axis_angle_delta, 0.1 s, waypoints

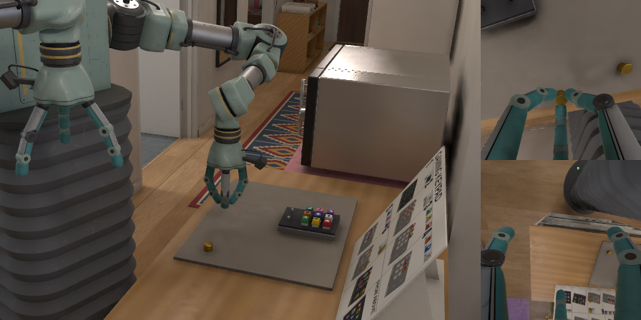R 353 -145 319, 0 0 -100, 0 100 0, 142, tips 0 -82 147, 71 41 147, -71 41 147. L 313 286 71, 0 0 -100, 64 -77 0, 16, tips 0 15 146, 13 -8 146, -15 -9 146. Base. Camera 1136 -648 690, -59 71 -38, 76 65 4

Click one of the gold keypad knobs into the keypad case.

right position: 0.0 0.1 -0.1
left position: 1.9 2.6 0.4; rotation: -0.35 0.56 -0.75 0.3; gripper: 0.1; thumb: 0.0 -0.4 -0.2; index: -0.5 0.3 -0.2; middle: 0.5 0.3 -0.2
base: 0.0 0.0 0.0
